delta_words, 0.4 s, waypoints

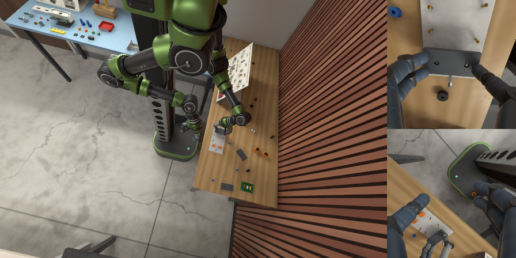R 71 868 345, -12 99 -2, -62 -6 78, 60, tips 0 -39 146, 12 38 146, -12 38 147. L 308 1017 442, 1 100 1, -96 1 27, 59, tips 0 37 146, 12 -39 147, -12 -39 147. Base. Camera 1069, 10 91 40, 99 -11 0

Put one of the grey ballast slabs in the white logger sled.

R right 0 close 1t500500500i500501500m500500500 L down 4 away 2 close 15t500481496i500515498m500515498 B500500500
